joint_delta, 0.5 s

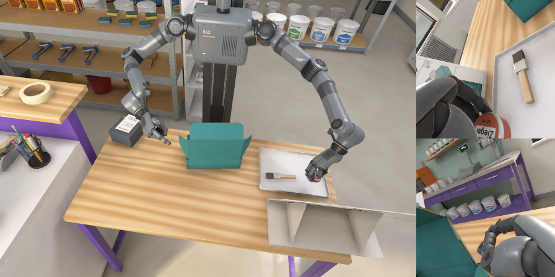R joints 13 57 -20 109 96 -38 33, 577 -163 962, -9 88 -47, 100 7 -6, 0, tips 35 77 94, 30 110 121, 6 41 65, -13 38 60. L joints 43 63 -35 55 105 -64 -78, 647 482 886, 17 9 -98, -51 86 -1, 45, tips 16 -14 124, 26 -76 125, 6 -75 125, -13 -41 59. Torso joints 673. Base. Camera 1311 75 1752, -68 -6 -73, -13 99 3

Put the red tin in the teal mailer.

R501502501502499499504500t500500500i500499500m500500500r500500500 L377643507801538587618485t501483498i499508499m500510498r500499498 T498
